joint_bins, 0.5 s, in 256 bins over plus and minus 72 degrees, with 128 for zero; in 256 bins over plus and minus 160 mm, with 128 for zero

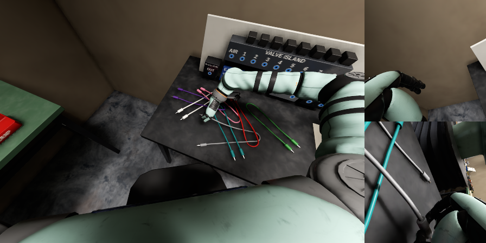R joints 65 64 -78 102 143 -71 -102, 392 -158 30, 20 32 -93, -84 54 0, 3, tips 14 27 90, 15 48 91, 5 38 53. L joints 145 43 -86 67 144 -115 94, 467 27 567, 0 0 -100, -100 0 0, 81, tips 13 10 103, 18 -89 104, 3 -90 105. Torso joints 273. Base. Head -8 56. Camera 111 -11 532, 47 -8 -88, -14 -99 1

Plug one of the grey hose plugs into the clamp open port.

128 133 130 131 127 132 131 0 128 128 128 128 128 128 128 128 128 128 128 128 128 128 128 128 255 128 128 128 128 128 128 128 128 128 128 128 128 128 128 128
